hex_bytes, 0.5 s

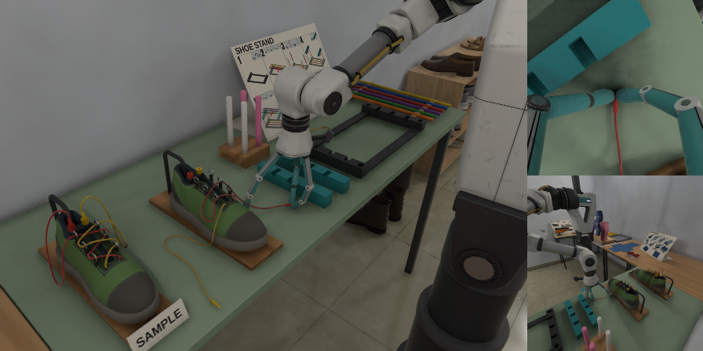R 70 605 817, 0 100 0, -26 0 -97, 73, tips 0 -8 200, 7 4 200, -98 57 192. Camera 1419, 0 54 84, 100 -1 0

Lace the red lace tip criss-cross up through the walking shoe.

8018008008008008009168007D480983582E80F800800800
